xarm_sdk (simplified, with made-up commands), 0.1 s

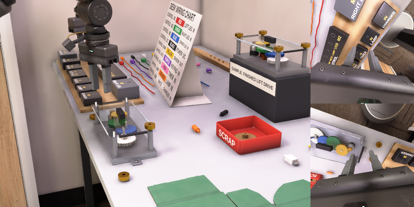R 420 -113 921, 0 0 -100, -53 85 0, 38. L 434 192 953, 0 0 -100, -94 -33 0, 35. Base. Camera 251 -1207 1272, 27 90 -35, 95 -30 -3
right.set_servo_cartesian([420.0, -113.5, 921.3, -179.8, 0.0, -147.9])
right.set_gripper_position(296)
left.set_servo_cartesian([433.7, 191.8, 953.4, 180.0, -0.1, -70.9])
left.set_gripper_position(271)
base.move(0.0, 0.0, 0.0)

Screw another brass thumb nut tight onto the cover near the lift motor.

right.set_servo_cartesian([413.9, -92.3, 920.2, -179.8, 0.0, -127.9])
left.set_servo_cartesian([433.8, 191.7, 953.1, 180.0, -0.1, -70.9])
base.move(0.1, 0.0, 0.0)
